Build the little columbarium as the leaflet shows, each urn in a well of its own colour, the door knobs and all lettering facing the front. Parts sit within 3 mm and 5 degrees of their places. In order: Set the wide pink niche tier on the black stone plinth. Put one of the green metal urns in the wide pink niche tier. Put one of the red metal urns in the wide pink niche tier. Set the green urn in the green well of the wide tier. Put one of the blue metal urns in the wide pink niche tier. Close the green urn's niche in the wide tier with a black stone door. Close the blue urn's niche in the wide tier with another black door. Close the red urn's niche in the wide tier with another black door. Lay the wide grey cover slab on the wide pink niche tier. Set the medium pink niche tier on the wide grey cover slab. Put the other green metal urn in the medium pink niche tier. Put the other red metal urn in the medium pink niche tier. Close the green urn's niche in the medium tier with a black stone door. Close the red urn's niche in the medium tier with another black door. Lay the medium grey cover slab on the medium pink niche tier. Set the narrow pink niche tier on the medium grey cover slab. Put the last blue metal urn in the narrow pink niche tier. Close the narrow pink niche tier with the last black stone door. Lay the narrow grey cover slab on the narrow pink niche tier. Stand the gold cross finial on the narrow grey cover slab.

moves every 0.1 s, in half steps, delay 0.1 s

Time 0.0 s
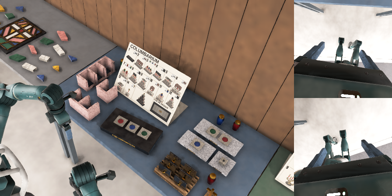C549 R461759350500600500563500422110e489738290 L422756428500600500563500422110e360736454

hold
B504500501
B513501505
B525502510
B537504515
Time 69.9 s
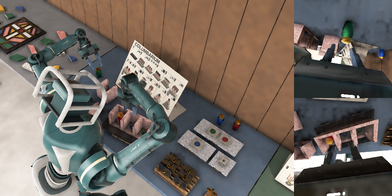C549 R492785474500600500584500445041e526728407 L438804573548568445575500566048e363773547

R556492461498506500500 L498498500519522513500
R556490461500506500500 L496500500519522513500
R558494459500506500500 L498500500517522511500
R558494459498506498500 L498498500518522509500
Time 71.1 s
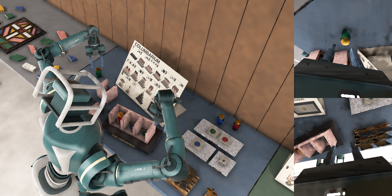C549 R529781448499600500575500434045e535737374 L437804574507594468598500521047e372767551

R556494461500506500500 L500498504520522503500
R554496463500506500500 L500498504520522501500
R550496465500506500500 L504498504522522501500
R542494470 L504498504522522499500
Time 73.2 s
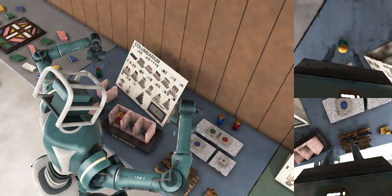C549 R549779434500600500570500429045e534742363 L438811576500600500599500486044e369770550

hold
L500502500500500500496
L500500500500500500492
L500500500500500500492
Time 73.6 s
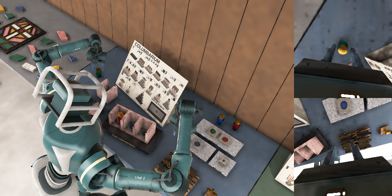C549 R549779434500600500570500429045e534742363 L438812576500600500599500486042e368770550

L500500500500500500492
L502500500500500500492
L500500500500500500492
L500500500
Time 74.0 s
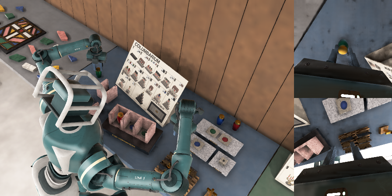C549 R549779434500600500570500429045e534742363 L438812576500600500599500486028e368770550

hold
L500500500500500500492
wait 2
L500490500
L500476498
L500454500
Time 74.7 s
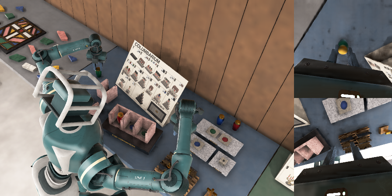C549 R549779434500600500570500429045e534742363 L438810576500600500599500486028e368770550

L500436500e510478503
L500424498
L500422494
L505428480500502500500
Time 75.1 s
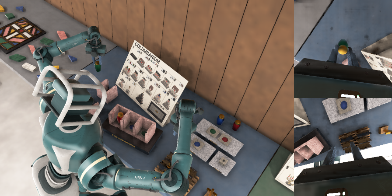C549 R549779434500600500570500429045e534742363 L438796576500600500599500486028e370766550

L510436464500506500500
L513450449500508500500
L514466435498508500500
L516478429498510500500e506482498
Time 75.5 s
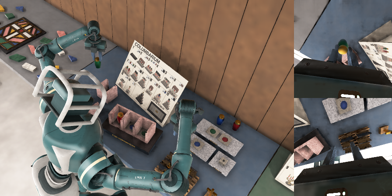C549 R549779434500600500570500429045e534742363 L440784567500600501598500482028e373762551

L518486427500512500500
L518490425500510500500
L518490425498510500500
L518490425498510500500
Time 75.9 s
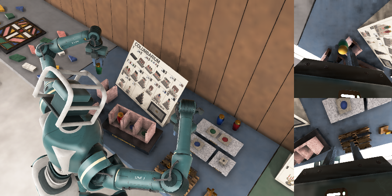C549 R549779434500600500570500429045e534742363 L444781551500600501597500474028e375758551

L522490423498512500500
L526492425498510500500
L530492428498508500500e532462500
L534492428498508500500
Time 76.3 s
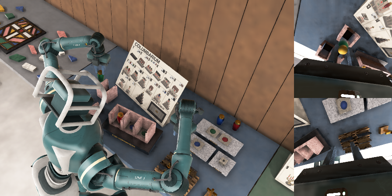C549 R549779434500600500570500429045e534742363 L449779534500600500594500466028e381754552

L536492430500508500500
L542496432500508500500
L546500434498506500500
L549500441498506500500e559460487
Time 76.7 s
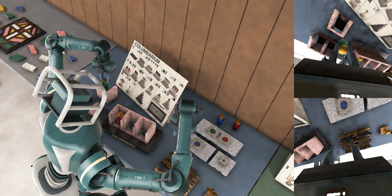C549 R549779434500600500570500429045e534742363 L457777519500600500592500461028e391744551

L553500443
L557500445500504498500
L559502443500504498500
L557502445500504498500e570468474
